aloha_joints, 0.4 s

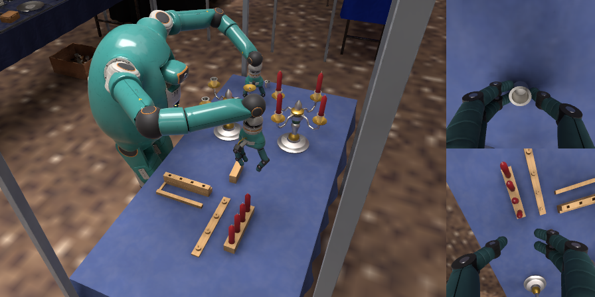R joints 77 77 -61 82 -86 94 52, 498 -412 1011, 0 0 -100, -87 49 0, 43, tips 0 -31 145, 12 30 147, -12 30 146. L joints 67 64 -79 94 -99 68 46, 454 294 789, 0 0 -100, 100 0 0, 24, tips 0 22 146, 12 -20 147, -12 -19 147. Torso joints 486. Base. Camera 550 -1329 1883, -12 74 -66, 99 14 -2
[1.164, 1.115, -1.379, 1.644, -1.732, 1.181, 0.806, 0.19, 0.000, 0.022, 0.146, 0.012, -0.020, 0.147, -0.012, -0.019, 0.147, 1.347, 1.344, -1.068, 1.433, -1.492, 1.633, 0.914, 0.34, 0.000, -0.031, 0.145, 0.012, 0.030, 0.147, -0.012, 0.030, 0.146, 0.486, 0.000, 0.000, 0.000]

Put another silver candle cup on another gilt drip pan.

[1.167, 1.119, -1.377, 1.649, -1.730, 1.185, 0.808, 0.04, 0.000, 0.001, 0.138, 0.012, -0.002, 0.142, -0.012, -0.005, 0.142, 1.347, 1.344, -1.068, 1.434, -1.492, 1.632, 0.914, 0.35, 0.000, -0.030, 0.145, 0.012, 0.031, 0.147, -0.012, 0.030, 0.146, 0.486, 0.000, 0.000, 0.000]
